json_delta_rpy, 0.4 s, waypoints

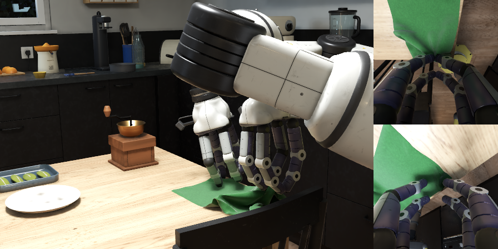R 739 -44 783, -26 -9 -96, 33 -94 0, 45, tips 29 -36 234, 29 34 234, -29 32 235, -29 -32 235. L 538 100 833, -12 6 -99, -45 -89 0, 0, tips 30 10 236, 29 -14 235, -29 -10 236, -29 10 236. Camera 131 1174 1232, 51 -83 -21, -85 -52 -2

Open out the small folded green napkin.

{"right": {"position": {"x": 2.9, "y": -6.0, "z": -0.6}, "rotation": {"roll": 0.1, "pitch": -0.3, "yaw": 0.4}, "grip": 0.23, "thumb": {"thumb_x": 0.0, "thumb_y": 1.0, "thumb_z": 0.0}, "index": {"index_x": 0.0, "index_y": 1.9, "index_z": 0.8}, "middle": {"middle_x": 0.0, "middle_y": 1.8, "middle_z": 0.4}, "ring": {"ring_x": 0.0, "ring_y": -2.1, "ring_z": 0.4}}, "left": {"position": {"x": -0.1, "y": 0.2, "z": 0.3}, "thumb": {"thumb_x": 0.0, "thumb_y": -14.1, "thumb_z": -6.0}, "index": {"index_x": 0.0, "index_y": 18.3, "index_z": -8.0}, "middle": {"middle_x": 0.0, "middle_y": 20.3, "middle_z": -9.2}, "ring": {"ring_x": 0.0, "ring_y": -20.3, "ring_z": -9.2}}}
